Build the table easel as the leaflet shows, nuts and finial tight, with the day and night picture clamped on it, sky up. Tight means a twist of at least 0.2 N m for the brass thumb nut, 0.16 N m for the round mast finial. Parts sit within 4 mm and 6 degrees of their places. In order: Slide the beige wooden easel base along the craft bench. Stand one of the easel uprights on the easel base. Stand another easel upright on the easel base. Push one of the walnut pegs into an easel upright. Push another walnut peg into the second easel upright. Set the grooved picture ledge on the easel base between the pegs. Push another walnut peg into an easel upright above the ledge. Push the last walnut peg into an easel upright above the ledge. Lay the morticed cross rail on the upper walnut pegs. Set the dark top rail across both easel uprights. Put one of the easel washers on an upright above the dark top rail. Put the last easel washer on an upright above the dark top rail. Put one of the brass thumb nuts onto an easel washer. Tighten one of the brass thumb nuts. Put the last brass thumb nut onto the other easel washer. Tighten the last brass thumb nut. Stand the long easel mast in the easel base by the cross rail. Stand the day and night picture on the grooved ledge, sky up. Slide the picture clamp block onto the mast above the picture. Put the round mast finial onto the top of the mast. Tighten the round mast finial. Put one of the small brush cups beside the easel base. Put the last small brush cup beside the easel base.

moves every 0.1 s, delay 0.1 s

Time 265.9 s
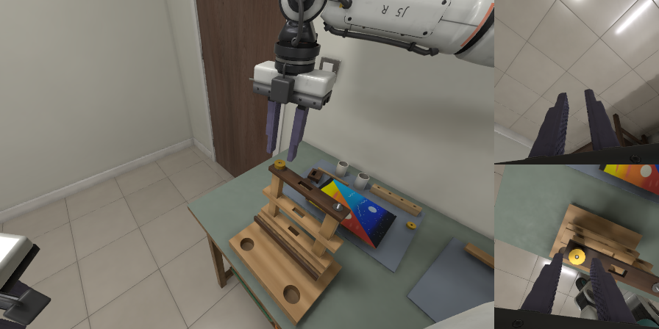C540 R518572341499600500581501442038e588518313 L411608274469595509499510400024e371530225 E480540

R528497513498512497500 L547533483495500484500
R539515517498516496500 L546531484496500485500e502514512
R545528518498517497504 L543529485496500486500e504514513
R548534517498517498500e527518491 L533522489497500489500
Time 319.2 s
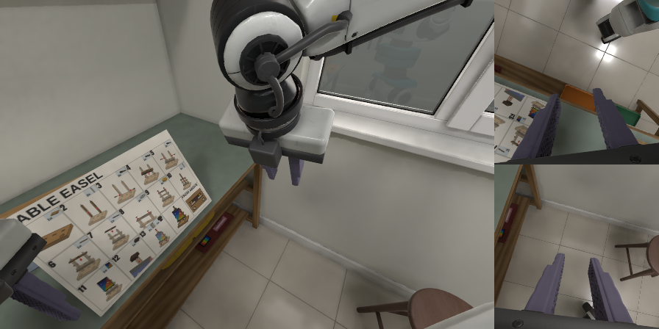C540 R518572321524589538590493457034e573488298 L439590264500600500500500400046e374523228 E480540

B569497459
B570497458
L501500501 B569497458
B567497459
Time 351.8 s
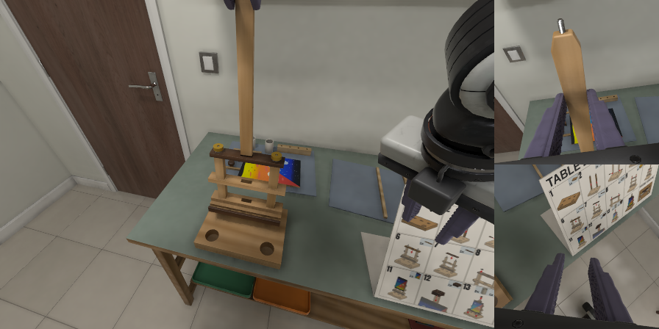C540 R567572295541589517549493413034e598488244 L499507352521548585597500476029e413499297 E515540

L501505502
L502505501
hold
L502504501
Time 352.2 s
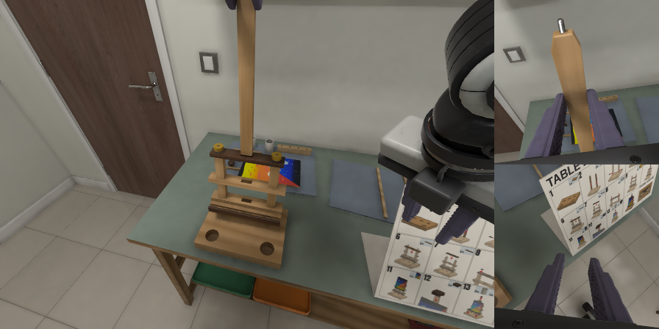C540 R567572295542589517549493413034e598488244 L499507352521548585597500476029e414498298 E515540

hold
L502504500
L502504499
L502505499
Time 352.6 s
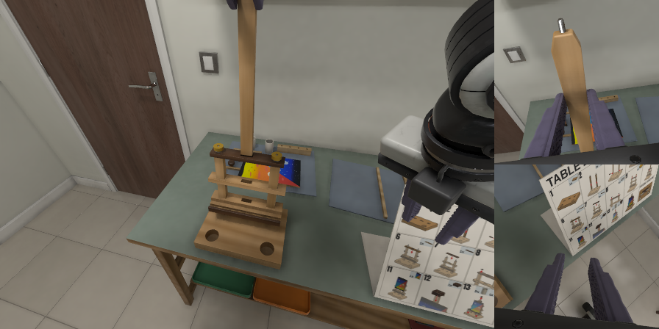C540 R567572295542589517549493413034e598488244 L500507352521548585597501476029e414498297 E515540

L502504499
L502504499
L502505500
L502505499
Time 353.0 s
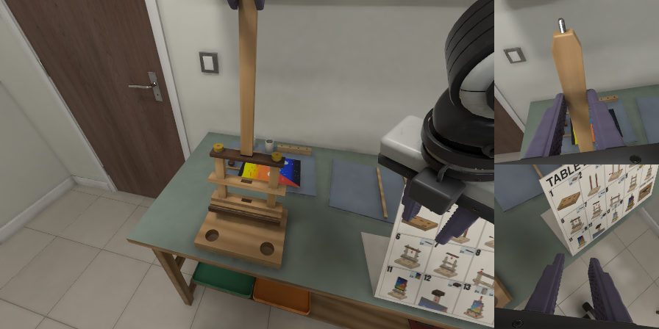C540 R567572295542589517549493413034e598488244 L500507352520548585597501476029e415498297 E515540

hold
L501504499
L501505499
L501505499
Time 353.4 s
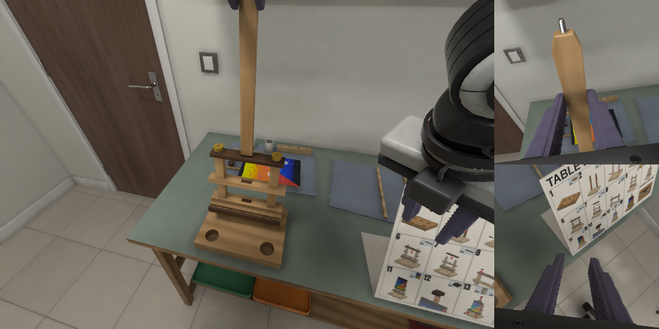C540 R567572295542589517549493413034e598488244 L500507351521548586597501476029e415498297 E515540

L500504499
L499504499
hold
L500505500
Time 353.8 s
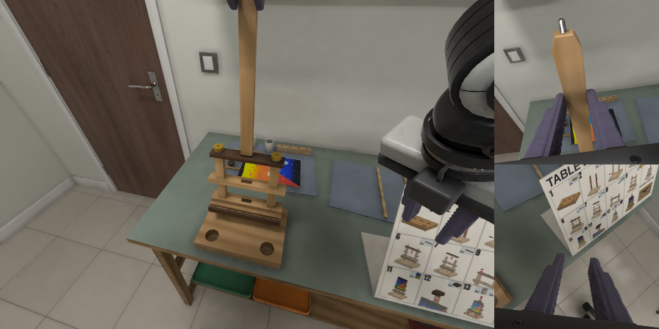C540 R567572295541589517549493413034e598488244 L500507351521548586597501476029e414498297 E515540

L500505499
hold
L499505500
hold
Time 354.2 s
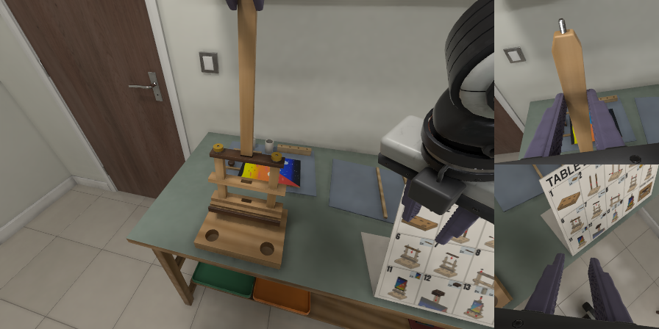C540 R567572295541589517549493413034e598488244 L500508350521547586597501476029e414498297 E515540

L499505501
L498505501
hold
hold
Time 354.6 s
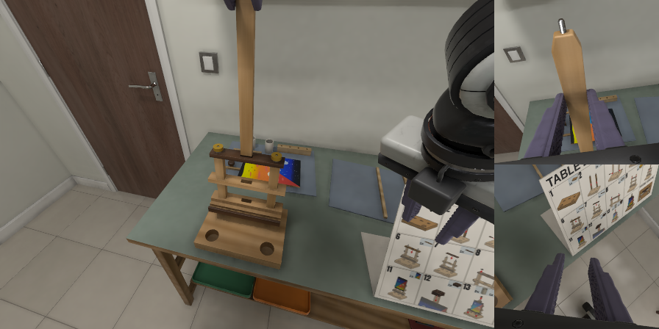C540 R567572295541589517549493413034e598488244 L499508350521547585597500476029e413498297 E515540

L499505501
L498505501
L498505502
L498505503
